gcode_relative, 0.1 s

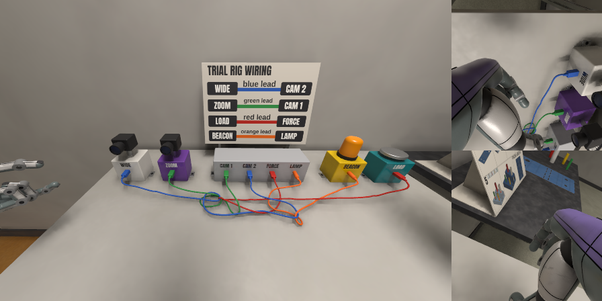R 448 -588 190, 20 -1 -98, -3 -100 0, 42, tips 15 8 118, 15 85 118, 6 43 74, -10 40 66. L 445 394 177, 60 -80 -3, 0 -3 100, 26, tips 15 -19 124, 15 -76 125, 6 -44 74, -10 -40 66. Base. Camera 202 1 393, 85 1 -52, 1 -100 0

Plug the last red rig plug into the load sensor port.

M2
